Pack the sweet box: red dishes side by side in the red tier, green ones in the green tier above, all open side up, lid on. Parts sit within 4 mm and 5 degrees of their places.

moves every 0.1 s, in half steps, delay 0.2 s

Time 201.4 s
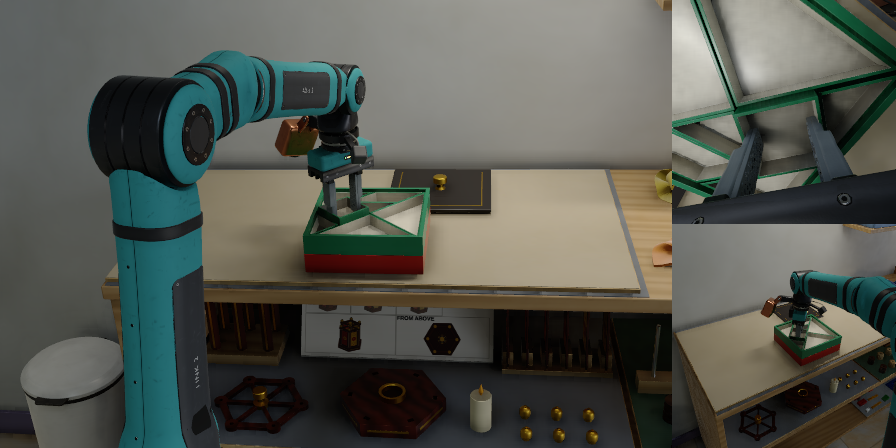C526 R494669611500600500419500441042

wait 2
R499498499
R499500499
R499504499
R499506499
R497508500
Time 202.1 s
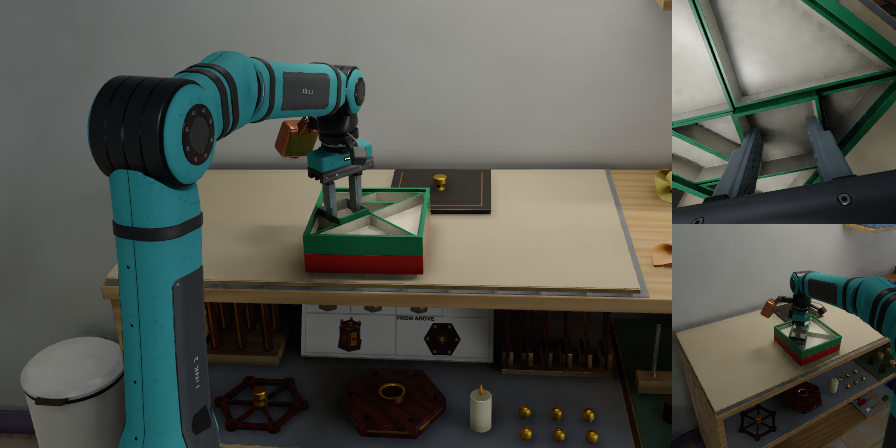C526 R493670611500600500419500441042

R497506500
R500506500
R501504499
hold
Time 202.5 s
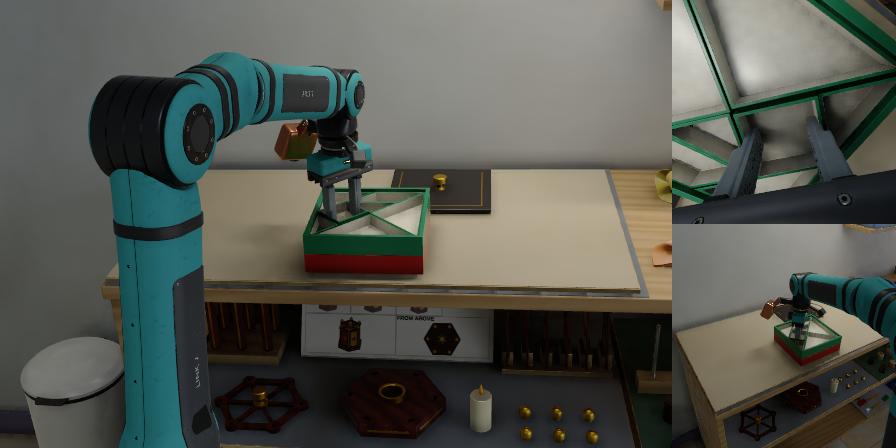C526 R493671611500600500419500441042

R499500499
hold
R499498499
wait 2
R500498497500500500490
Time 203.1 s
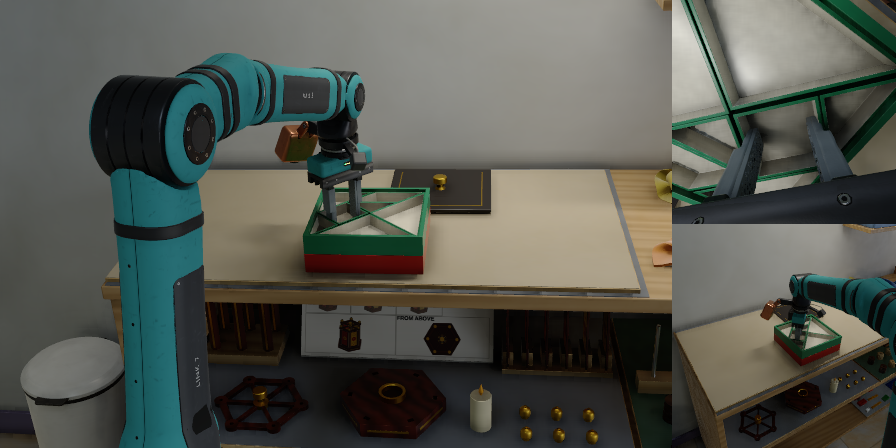C526 R493672611500600500419500441042

R500498497500500500490
R499498499500500500490
hold
hold
hold
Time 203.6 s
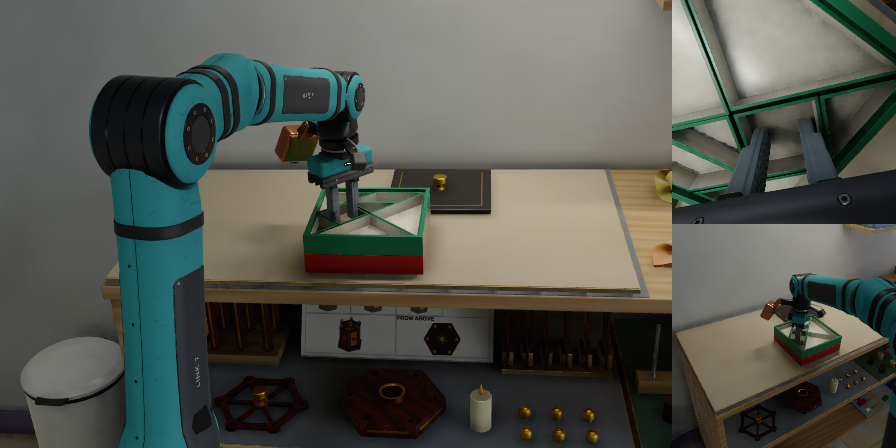C526 R493672611500600500419500441028

R500486497
R501474499
R501454499
R507440505500498500500
R525438524500488500500
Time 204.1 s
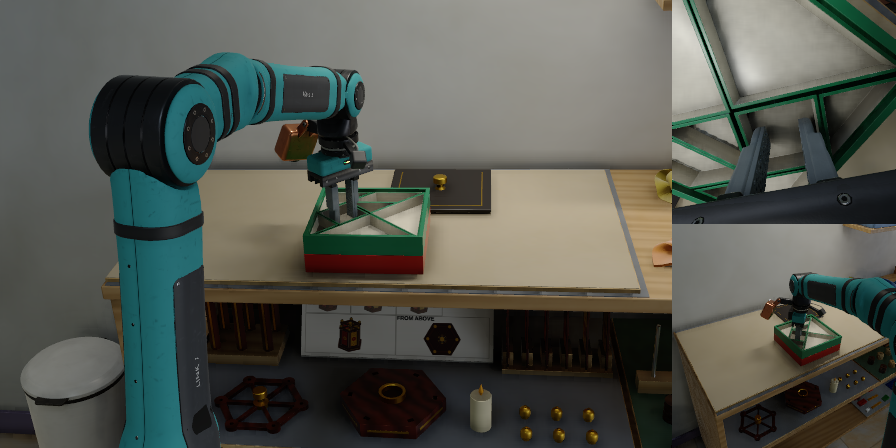C526 R493670611500600500419500441028

R546446550500478500500
R567468572500468500500
R577488584500462500506
R584498588500460500500
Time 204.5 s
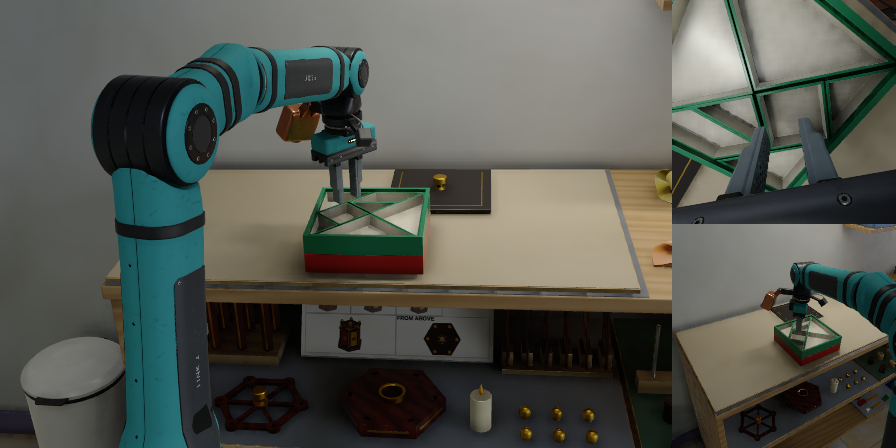C526 R498661616500600500424500435028

R588502593500460500505
R587504597501460499500
R588506598501460499505
R587506597501460499500
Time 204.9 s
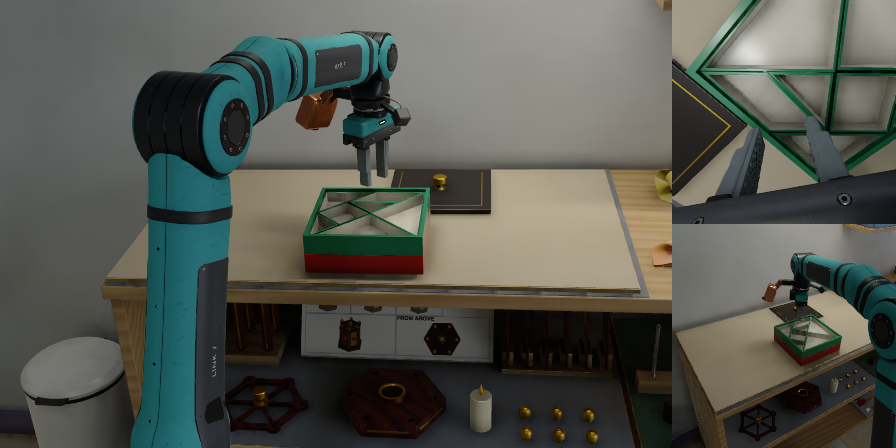C526 R513660633499600500443500418039

R588506595500460500504
R587506594500460500500
R588506593501460499504
R586510587501462499500
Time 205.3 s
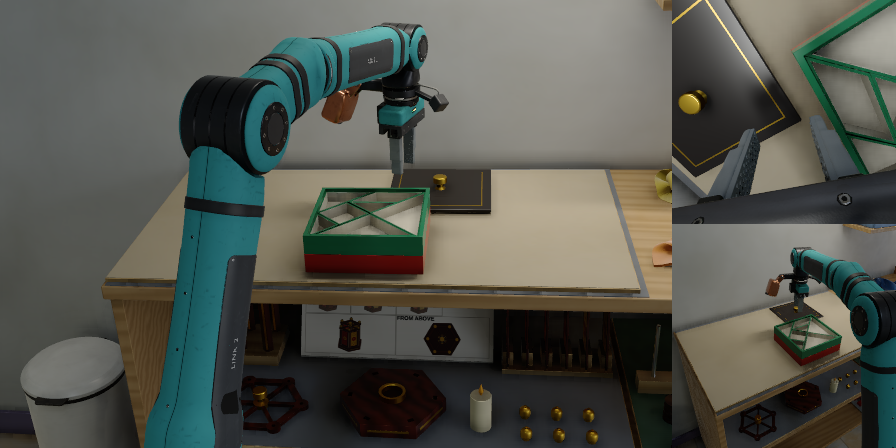C526 R526661647499600500460500408048

R576518579501464499500
R554534556499474499500
R534546534
R515542513501494499500
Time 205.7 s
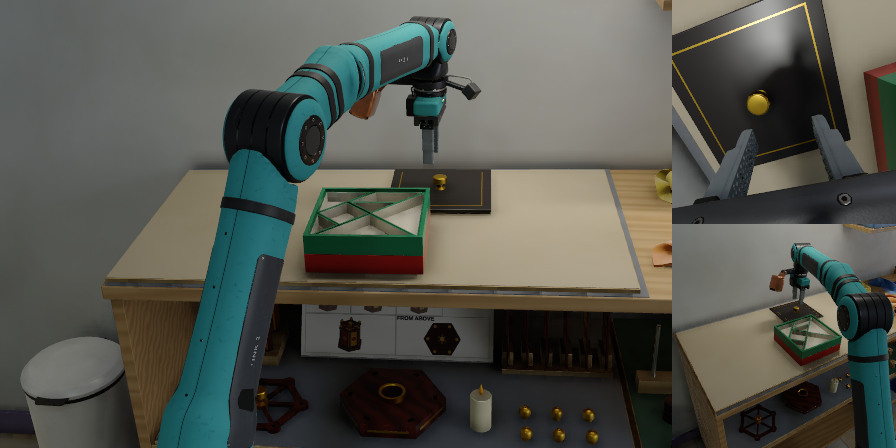C526 R541665662499600500482500402052

R504530504501498499500
R500518500
hold
hold
